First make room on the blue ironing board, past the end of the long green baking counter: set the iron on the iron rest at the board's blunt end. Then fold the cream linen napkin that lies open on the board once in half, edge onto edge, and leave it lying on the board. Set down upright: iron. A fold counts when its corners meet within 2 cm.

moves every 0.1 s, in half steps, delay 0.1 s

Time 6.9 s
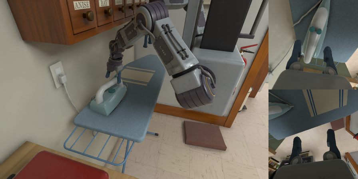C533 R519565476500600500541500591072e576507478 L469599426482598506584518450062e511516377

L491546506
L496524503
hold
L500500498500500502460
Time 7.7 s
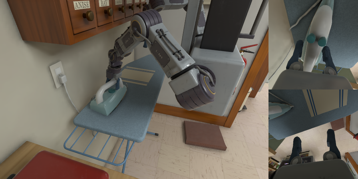C533 R519565476500600500541500591072e576507478 L467609427482598506583518448049e508521380

L500500500500500500460
hold
hold
hold
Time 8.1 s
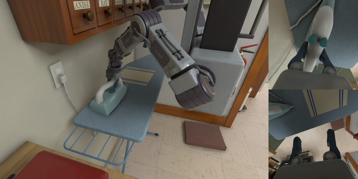C533 R519565476500600500541500591072e576507478 L467609428482598506584519448022e508522380

hold
hold
hold
L501474496
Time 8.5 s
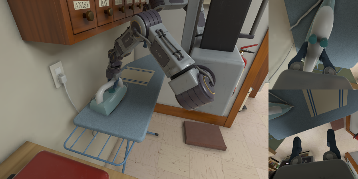C533 R519565476500600500541500591072e576507478 L467609428482598506584519448021e508522380

L501452492500496500500
L496436476500484500500
L491440459500470502500
L490452441500460502500
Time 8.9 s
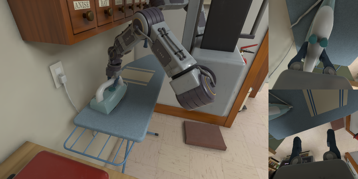C533 R519565476500600500541500591072e576507478 L467603425482598505586518452021e510517377

R498502500500502500500 L491470431498454500500
R492514503500512500500 L490482429498454500500
R485530507500522500500e489506506 L488492429498454500500
R477544508500532500500e482512511 L488494429498454500500
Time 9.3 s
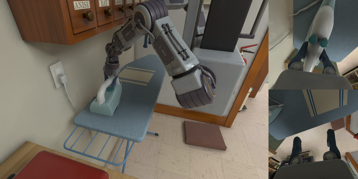C533 R519566476500600500542500591072e576507478 L466599415481598501595518474021e510514372

R473552511500540500500 L488494427498452500500
R471556511500544500500 L490494427498452500500
R470558513500546502500 L490494429500452500500
R469560511500546502500 L490494429500454498500
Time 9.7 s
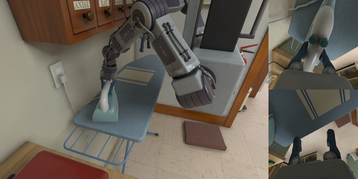C533 R515574478501600500560500580072e572510480 L464599403481598496598519501021e509511366

R470560513500546502500 L490494429500454498500e485496460
R470560513500546502500 L490494427498452500500
R469558511500544502500 L490494429498452500500
R469558511500544500500 L490494429498452500500
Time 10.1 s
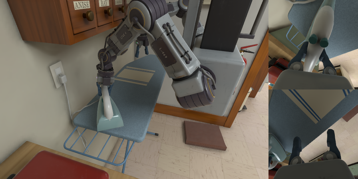C533 R510584480500600500579500561072e566515484 L463599391484598491594518528021e506510359

R469558511500544500500 L490494429498454498500
R470560513500546502500 L490494427498454498500
R469560511500546502500 L490494429500452500500
R469560511500546502500 L490496429500452500500
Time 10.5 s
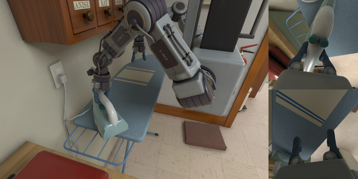C533 R505594482501600500592499539072e560521486 L461600379487598487583518553021e505510352

R469558511500546502500 L490494429498452500500
R470558513500546502500 L490494429498454498500
R469558511500546500500 L490494429498452498500
R469558511500544500500 L490494429500452500500
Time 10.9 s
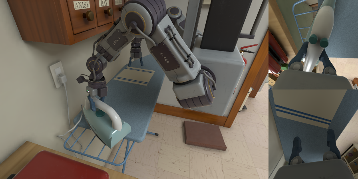C533 R500605484500600500600500510072e552529487 L459600366492598483562518576021e503510344

R469560511500544500500 L490496429498454500500
R470560513502546502500 L491510433498456498500
R469558511502544502500 L494526442498462498500
R473552511500542502500 L496544462500474498500
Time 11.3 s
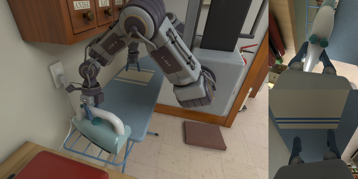C533 R496614486501600499599499487072e548534487 L458601355496598481542519589020e502511339

R477544508500536502500 L497554480
R485530507 L499550494
L500538500
R494504501500504500500 L500518500
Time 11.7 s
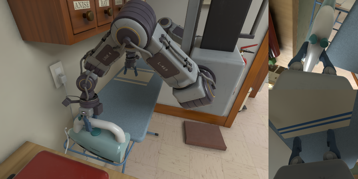C533 R492622488500600500594500465072e543541487 L457611350498598481531519593021e496517337

hold
hold
L502498498
hold
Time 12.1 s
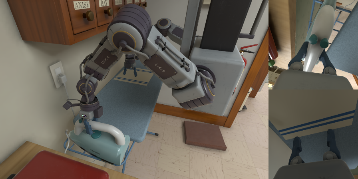C533 R491622488500600500593500464072e543541486 L457613351499598481532519593020e496517338

hold
hold
hold
R501500496
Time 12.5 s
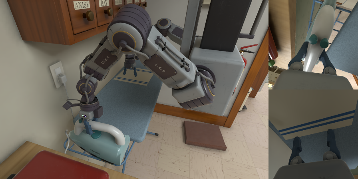C533 R491622488500600500593500464072e543541486 L457613351499598481532519593020e496517338

hold
hold
hold
hold
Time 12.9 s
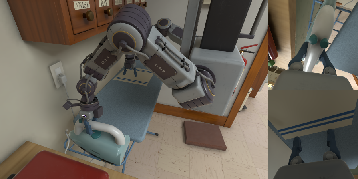C533 R491622488500600500593500464072e543541486 L457613351499598481531519593020e496517338

R500504500 L502498498500500500536
R500522500 L502504498500498502500
R502542500
R502552500
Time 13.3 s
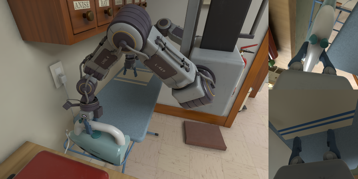C533 R491624488500600500593500464072e542543486 L457613351499598481531519593026e496517338

R502550500
R502542502
R502536502
hold
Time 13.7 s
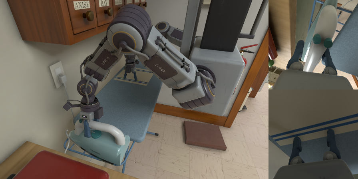C533 R492632488501600500593499464072e541547487 L457613350498598481530519593056e496517338

R500512500
hold
hold
hold
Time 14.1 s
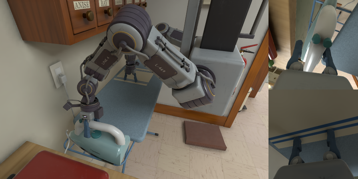C533 R492633488500600500593500464072e541547487 L457613350498598481531519593057e496517338

R498506474 L507476503
R495504444 L513448506
R492504404500498500500 L520414509500502500500
R492504378 L526398512500504498500
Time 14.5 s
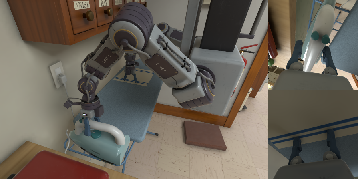C533 R491633483500600500593500464072e540547485 L459608351498598481531519593057e500513337

R492504364500496500500 L527410530500516498500
R491504360 L526436548500528498500e540470512
R491504358498496500500 L522468559500538498500
R491504358 L519488566500544498500
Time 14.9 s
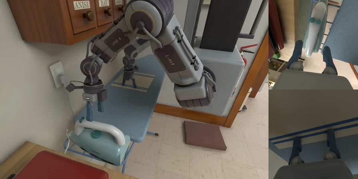C533 R489633462500600501594500466072e534547477 L463595357496598481540518590057e508507338

R491504358498496500500 L515502566500546498500
R491504358e462518419 L511510569502546498466
R493504357 L508516570502546498500
R491504360498498500500 L504522572504546497500
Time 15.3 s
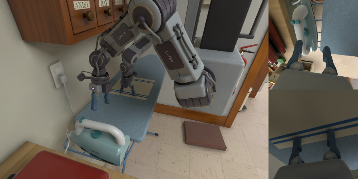C533 R487633442500600500595500467072e529548467 L465594367493598482559518578057e508507343

R494504377 L498530573503546495500
R495500399498496500500 L492538576505546495500
R498478438 L490542577505546493500
R498456476500498500490 L488544577505546493500
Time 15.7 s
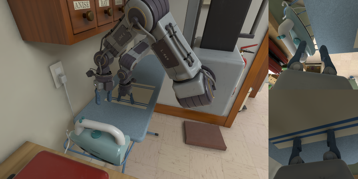C533 R486633420500600500595500469072e524550451 L465600381491599486580515557029e504510353

R492450536500500500460 L488544577505546493500
R486460585500500500460 L487544579505546493500
R481480619500500500460 L487544579505546493500
R480492633500500500464 L487544579505546493500
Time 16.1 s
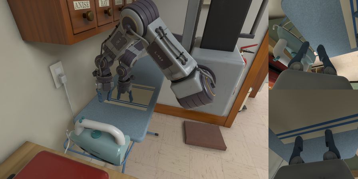C533 R484626426500600500595500469053e527545457 L463607393493599491593510534023e500517363

R478498637 L488546577505546493500
R480500637 L488546577507546493500
R478500637 L488546577507546493500
R480502637 L486544577507546495500
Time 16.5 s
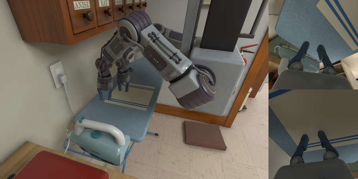C533 R481626446500600500595500469022e529545465 L461614405495600494599506512023e498523370

R478502637 L486544577505546495500
R480502633 L486544577505546495500
R483500616 L487540571505542495500
R487500591 L488534561505536495500
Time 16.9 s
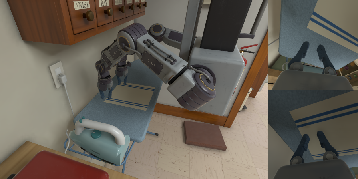C533 R478626472500600499595499469022e531547471 L459622420499600498598501482023e497536381

R491500556 L492522540504524497500
L495512519
hold
hold
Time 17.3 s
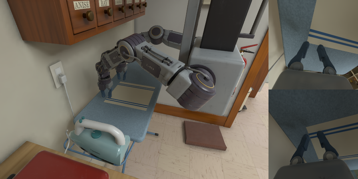C533 R476626481500600500595500469022e530549471 L458626426501600500595499469023e497541384

hold
hold
R496518501 L496518501
R494536503 L494536503
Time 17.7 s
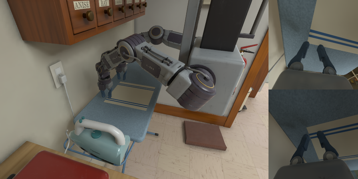C533 R476626481500600500595500469022e530549471 L458626426500600500595500469023e497542384

R494546503 L494546503
R498540502 L498540502
R498526500 L500526502
hold
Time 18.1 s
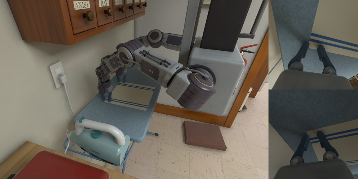C533 R475633481500600500595500469022e529554470 L457633427500600500595500469023e496547386

R500506500 L500508500
R500506500500500500478 L500508500500500500477
hold
L500508500500500502500
R500506500500500502500
